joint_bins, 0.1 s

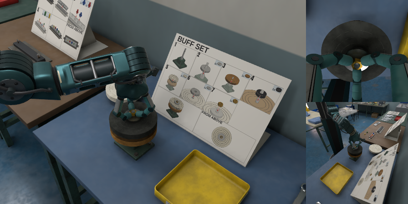R joints -1 27 66 39 -88 97, 539 76 141, 1 -1 -100, -9 -100 1, 18, tips 0 -18 137, 15 9 137, -14 8 137. Torso joints 843. Base. Camera 384 -525 726, 26 71 -65, 94 -33 2

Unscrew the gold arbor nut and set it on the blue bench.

126 140 106 120 110 88 0 128 134 123 121 123 121 135 125 122 128 128 128 128
